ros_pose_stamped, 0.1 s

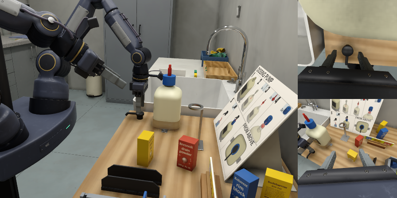R 421 -77 269, 69 39 -61, 48 -87 0, 66. L 417 265 56, 0 1 -100, 0 -100 -1, 61. Base. Camera 618 -718 454, -15 93 -34, 98 17 3
right_pose: {position: {x: 0.4214, y: -0.0765, z: 0.2695}, orientation: {x: -0.868, y: -0.224, z: -0.429, w: 0.111}}
right_gripper: {position: 0.0660}
left_pose: {position: {x: 0.4168, y: 0.2646, z: 0.0565}, orientation: {x: -1.000, y: -0.001, z: 0.001, w: 0.003}}
left_gripper: {position: 0.0609}
base: {forward: 0.0000, left: 0.0000, turn_left: 0.000}

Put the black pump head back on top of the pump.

right_pose: {position: {x: 0.4216, y: -0.0764, z: 0.2695}, orientation: {x: -0.868, y: -0.224, z: -0.429, w: 0.111}}
left_pose: {position: {x: 0.4165, y: 0.2640, z: 0.0307}, orientation: {x: -1.000, y: 0.000, z: -0.001, w: 0.003}}
base: {forward: 0.0001, left: 0.0001, turn_left: 0.000}
